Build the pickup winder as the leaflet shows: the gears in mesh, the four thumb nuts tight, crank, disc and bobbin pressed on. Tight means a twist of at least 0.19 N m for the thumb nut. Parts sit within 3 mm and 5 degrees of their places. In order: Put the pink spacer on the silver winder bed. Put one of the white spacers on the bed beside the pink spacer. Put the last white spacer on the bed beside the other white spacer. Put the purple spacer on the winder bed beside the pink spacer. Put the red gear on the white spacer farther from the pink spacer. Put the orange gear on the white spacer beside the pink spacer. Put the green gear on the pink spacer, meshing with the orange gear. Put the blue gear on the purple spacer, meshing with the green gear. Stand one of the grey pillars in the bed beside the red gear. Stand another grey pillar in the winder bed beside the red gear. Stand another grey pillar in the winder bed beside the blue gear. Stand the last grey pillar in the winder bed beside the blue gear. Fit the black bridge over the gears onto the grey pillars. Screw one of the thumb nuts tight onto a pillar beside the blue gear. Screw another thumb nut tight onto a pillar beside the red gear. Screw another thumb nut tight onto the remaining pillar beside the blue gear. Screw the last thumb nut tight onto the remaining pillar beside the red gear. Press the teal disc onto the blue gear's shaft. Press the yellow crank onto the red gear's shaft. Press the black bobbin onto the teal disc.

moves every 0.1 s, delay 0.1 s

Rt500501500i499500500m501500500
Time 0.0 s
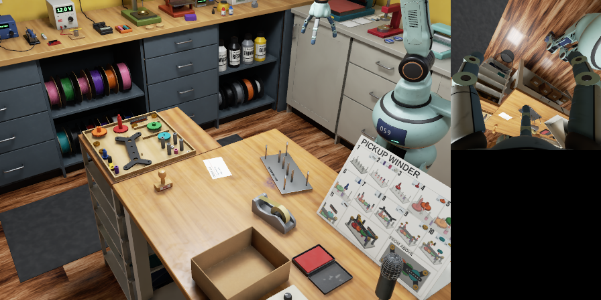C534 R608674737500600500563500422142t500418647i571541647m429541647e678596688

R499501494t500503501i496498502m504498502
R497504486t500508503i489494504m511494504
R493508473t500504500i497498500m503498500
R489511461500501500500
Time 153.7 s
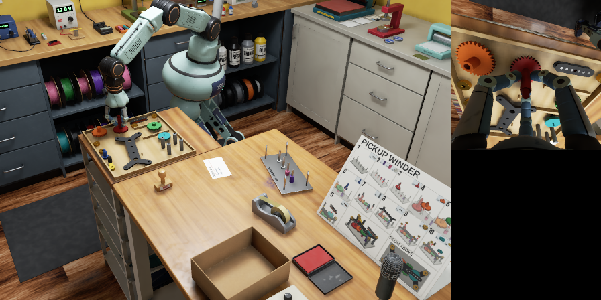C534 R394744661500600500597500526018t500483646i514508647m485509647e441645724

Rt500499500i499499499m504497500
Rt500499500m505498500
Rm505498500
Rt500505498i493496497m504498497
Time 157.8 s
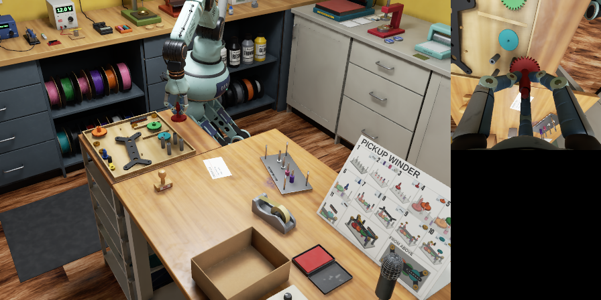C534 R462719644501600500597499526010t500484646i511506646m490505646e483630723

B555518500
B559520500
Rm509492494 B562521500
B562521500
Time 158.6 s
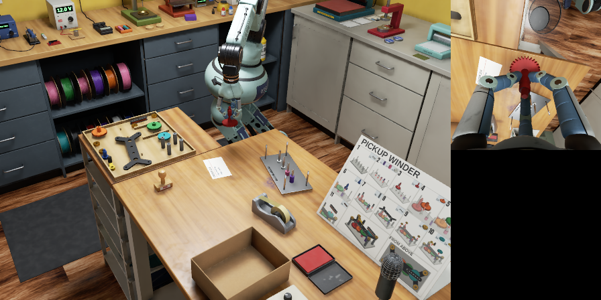C534 R517719635500600500597500526010t500484646i511506646m490505646e541630714

B534512500
B524508500
Rt500514493i490488493m509492494 B513505500
B507500500
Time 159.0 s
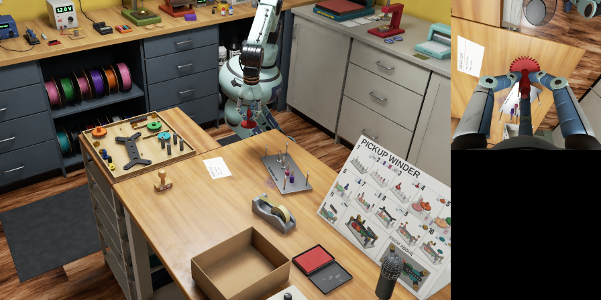C534 R531719632500600500597500526010t500484646i511506646m490505646e552630712

B512495500
B525490500
B540485500
B550482500
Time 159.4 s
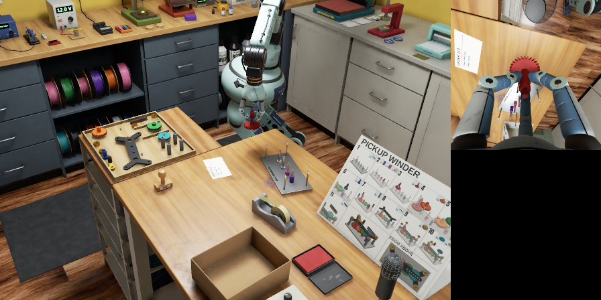C534 R536719627501600500597499526010t500484646i511506647m490505646e559630704

B554481499
B552481499
B546483500
B536487500
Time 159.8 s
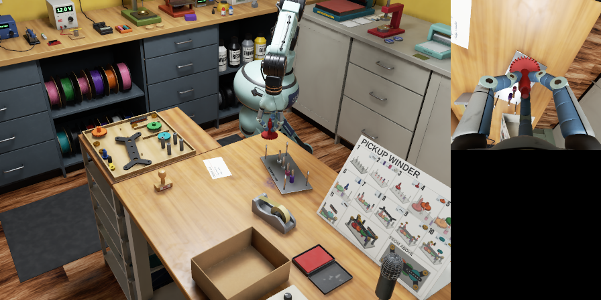C534 R552719609500600500597500525010t500484646i511506647m490505646e575630687

B521492500
hold
hold
hold
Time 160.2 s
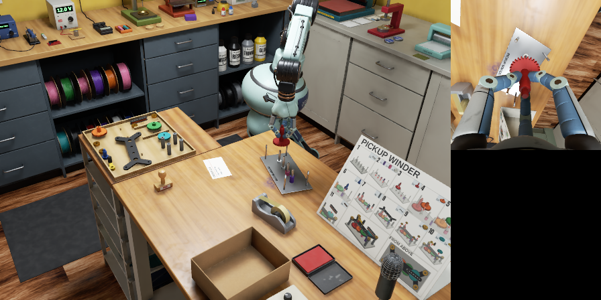C534 R558720602500600500597500526010t500484646i511506647m490505646e579630682

Rt500515493m508492495
hold
hold
hold
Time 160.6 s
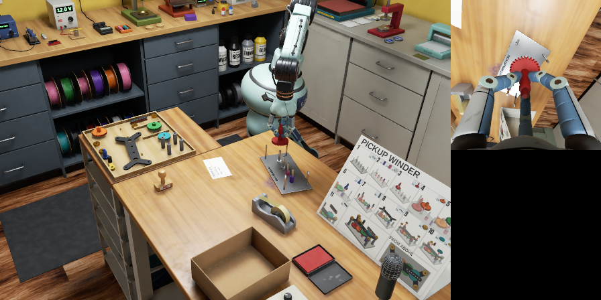C534 R558719603500600500597500526010t500484646i511506647m490505646e579630683

R500502500
R501506499
R502510499
R502512499
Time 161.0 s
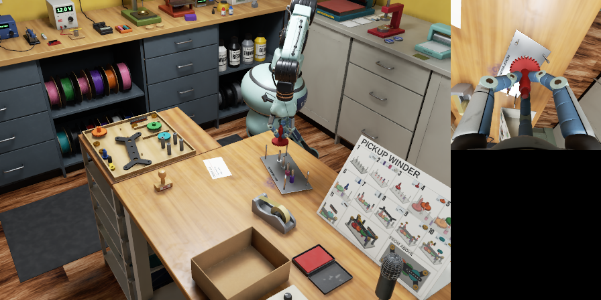C534 R558721603500600500597500526010t500484646i511506647m490505646e579630682

R502512500500499500500
R502512500
R501508499
R500504500
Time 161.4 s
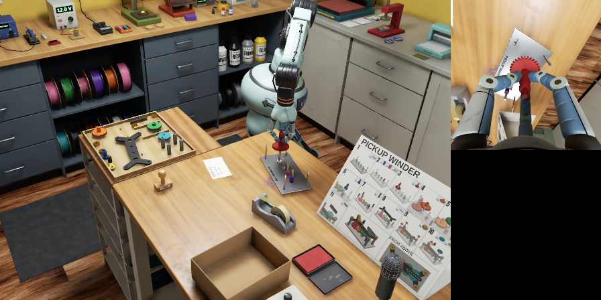C534 R559726602500600500596500526010t500484646i511506647m490505646e579632681

R500502500
R500501500
hold
hold
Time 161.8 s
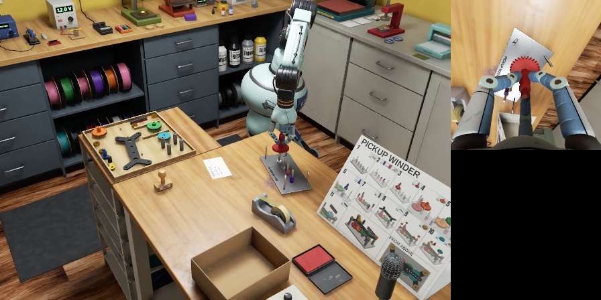C534 R559727602500600500596500526010t500484646i511506647m490505646e579633680

R500500500
hold
hold
Rt500515492i490489493m507492495
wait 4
R500501501501500501500
R500501501502500501500
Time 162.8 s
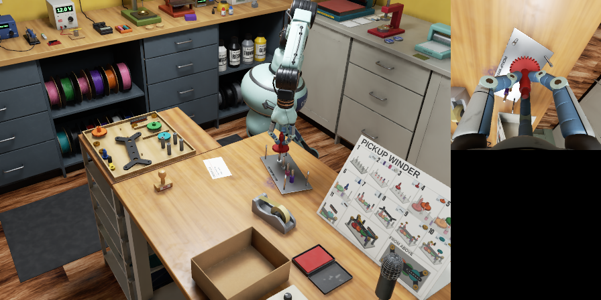C534 R559727602500600500596500526010t500484646i511506647m490505646e579633680

R500501501502500501500
R499502500502500501500
R500502500501500501500
R500503500
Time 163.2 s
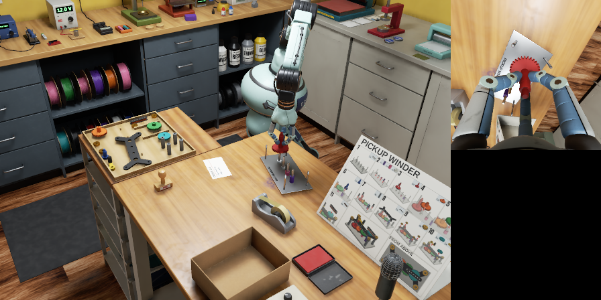C534 R558728603499600503596500526010t500484646i511506647m490505646e579634679

R500503500
R500503500
R500503500
R500503500
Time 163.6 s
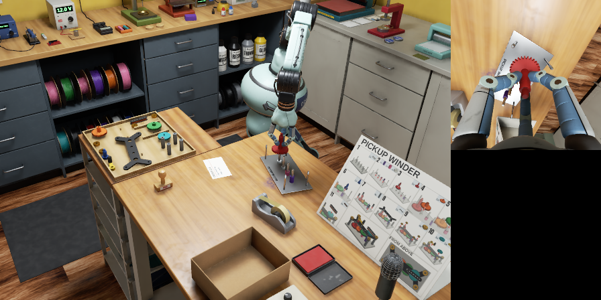C534 R558729603498600503596501526010t500484646i511506647m490505646e579634679

R500503499
R500503499
R500503500
R500503500
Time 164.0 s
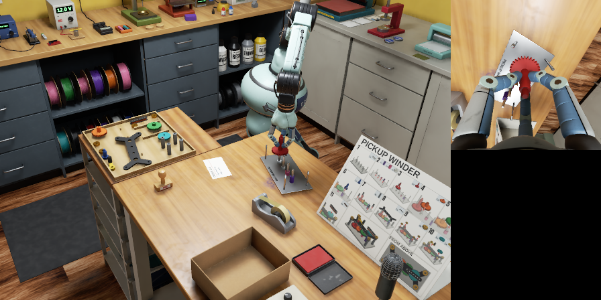C534 R558730603498600503596501526010t500484646i511506647m490505646e579635679

R500502500
hold
hold
R500502500
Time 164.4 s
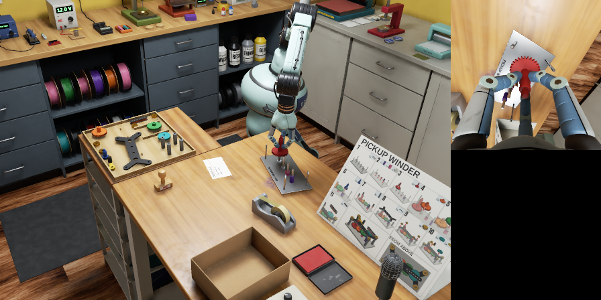C534 R558731603498600503596501526010t500484646i511506647m490505646e579636678

R500504500
R500507501
R500510501
R500512500
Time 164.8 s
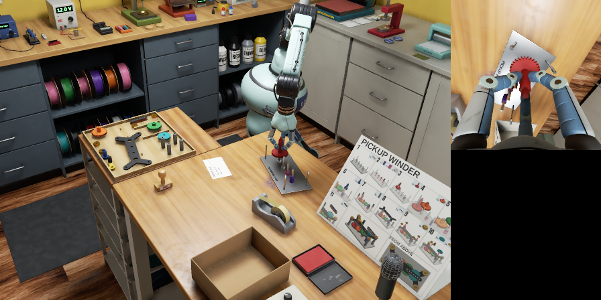C534 R558734603498600503596501526010t500484646i511506647m490505646e579637678

R500512500
R500512500
R500511500
R500508500
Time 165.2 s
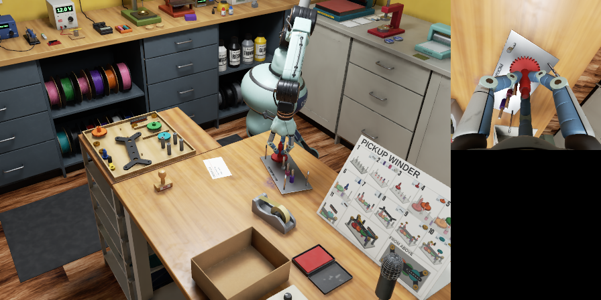C534 R558739603498600503596501526010t500485646i511506647m490505646e579638677

R500504500t501516492
R501502500
R501502500
R500502500
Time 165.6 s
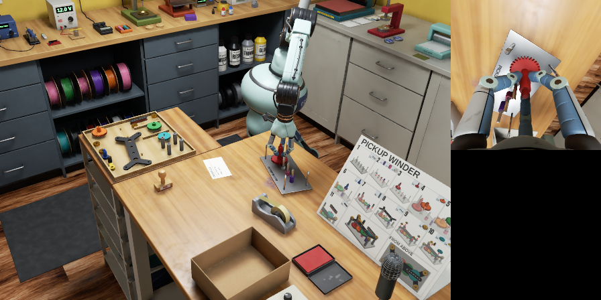C534 R559741603498600503596501526010t500485646i511506647m490505646e579639676

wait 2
Rt500508497i495494497m504496498
Rt500499500i499500500m501500500
Rt500498500i502501500m498501500
Rt500496500i504502500m496502500
Rt500494500i508504500m492505500
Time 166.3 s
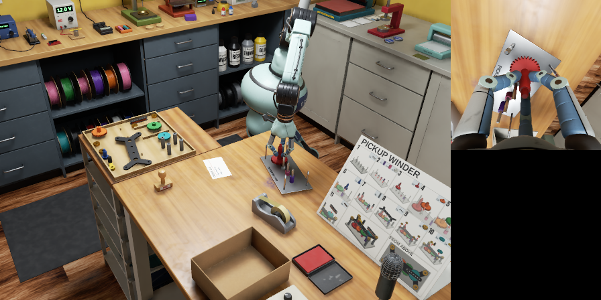C534 R559741603498600503596501526014t500482647i513507647m489506646e579640676

Rt500494500i507504500m492505500
Rt500498500i504503500m495504500
hold
R500500500
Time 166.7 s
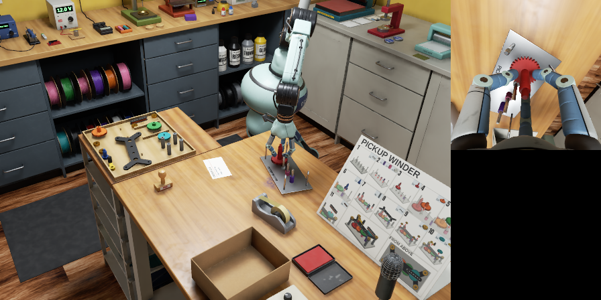C534 R559741603498600503596501526028t500477647i519511647m481511646e579640676

hold
hold
R500495500
R500489500
R500487500
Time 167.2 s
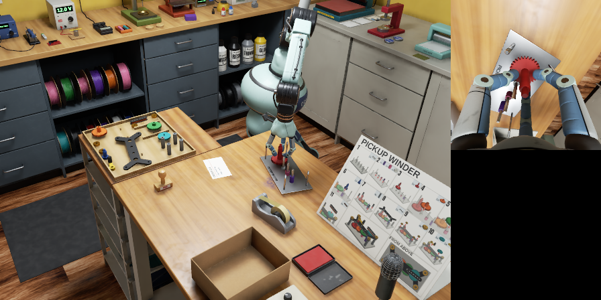C534 R559740603498600503596501526028t500478647i519511647m481511646e579639676

R501486500
R501480500499500500500
R500473500499500499500
R499469500499500499500
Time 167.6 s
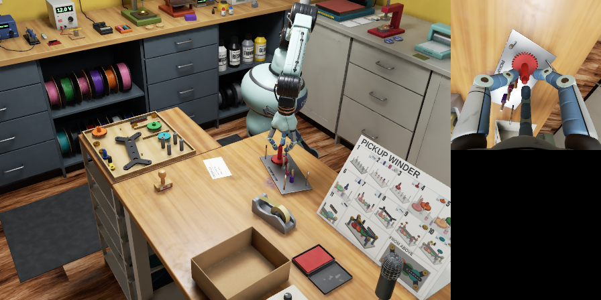C534 R559730603499600502596501526028t500478647i519511647m481511646e579634679

R497470500498500499500
R498476501
R499484501500500499500
R500493500
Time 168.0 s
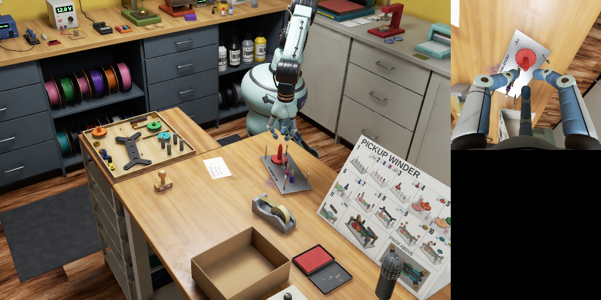C534 R558720603500600500596500526028t500478647i519511647m481511646e579630682

hold
R500500500
hold
B499501500
B492503500
B480506500
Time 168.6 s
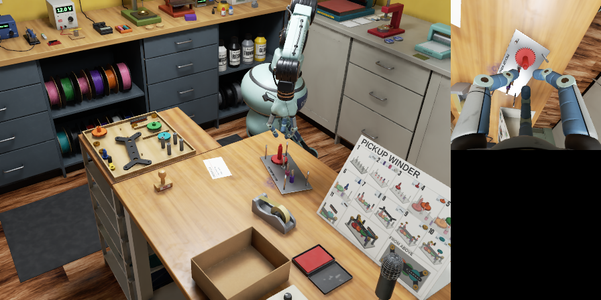C534 R558719603500600501596500526028t500478647i519511647m481511646e579630683

B467511500
B455515500
B447518500
B443519500
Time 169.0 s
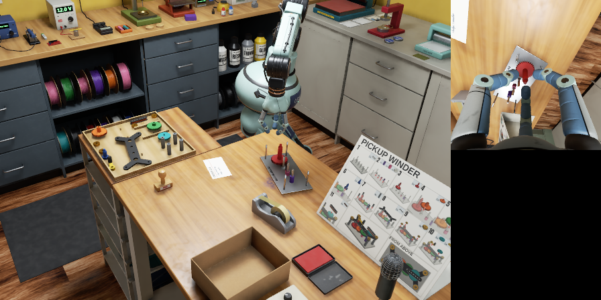C534 R549720612500600501596500526028t500478647i519511647m481511646e570630692

B445518500
B450517500
B458514500
B470510500
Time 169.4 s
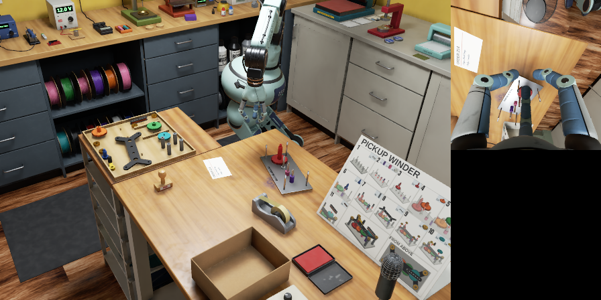C534 R529719633501600500596499526028t500478647i519511647m481511646e549630714

B483505500
B493501500
B494496500
B486492500
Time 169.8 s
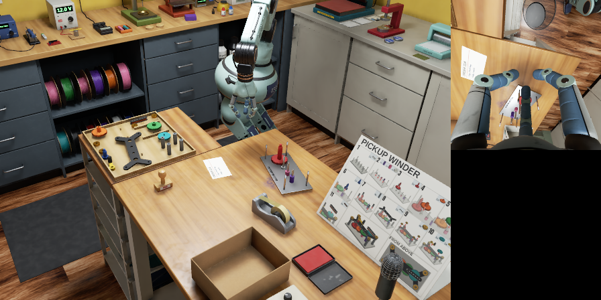C534 R524719638500600500596499526028t500478647i519511647m481511646e545630717

B474488499
B464485499
B457482500
B452479500
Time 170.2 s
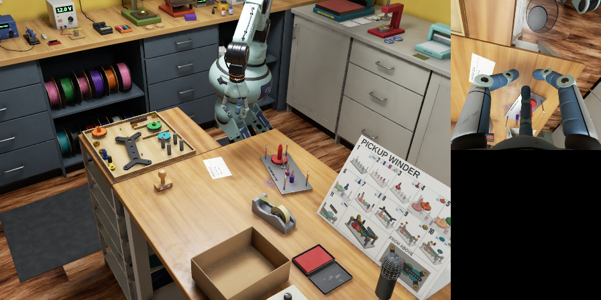C534 R514719638500600501597500526028t500478647i519511647m481511646e534630718

B446476499
B442474499
B439472500
B437471500
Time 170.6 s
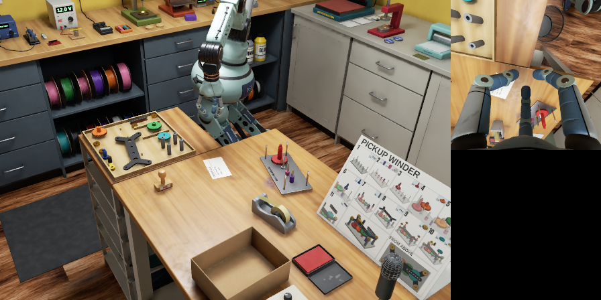C534 R489719640500600501597500526028t500478647i519511647m481511646e510630719

B438472499
B439473499
B442474500
B446475500
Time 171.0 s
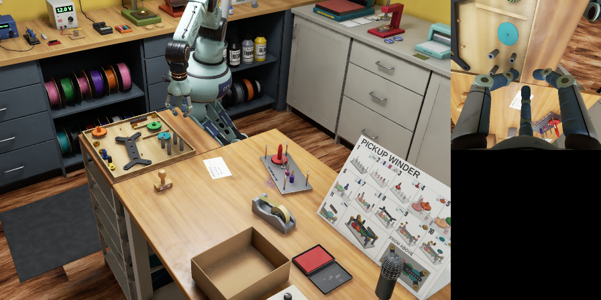C534 R458719642500600501597500526028t500478647i519511647m481511646e480630721

B451478499
B458481499
B465484500
B473488500
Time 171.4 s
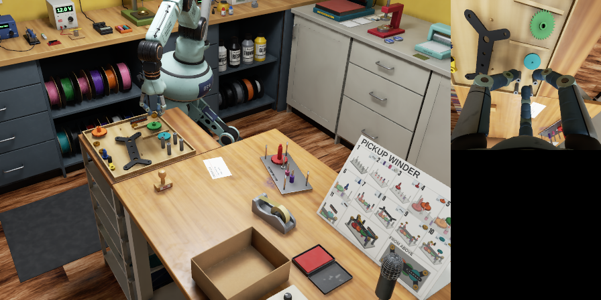C534 R434719643501600501597499526028t500478647i519511647m481511646e456630723

B482492500
B491496500
hold
hold
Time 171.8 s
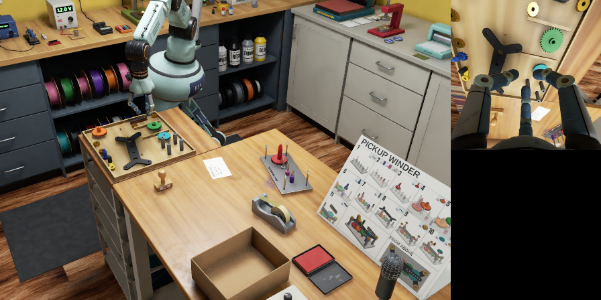C534 R425719644501600500597499526028t500478647i519511647m481511646e446630723

hold
hold
R498500500
R492501501
